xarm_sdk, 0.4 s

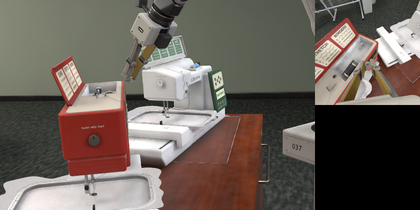R 554 -261 330, 22 -59 -77, -94 -34 -1, 19. Camera 998 704 467, -46 -86 -21, -87 49 -7
arm.set_servo_cartesian([554.4, -260.6, 330.5, -179.3, -39.3, -70.5])
arm.set_gripper_position(110)

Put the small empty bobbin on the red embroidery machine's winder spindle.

arm.set_servo_cartesian([604.0, -302.2, 331.8, -180.3, -40.2, -69.7])
arm.set_gripper_position(60)
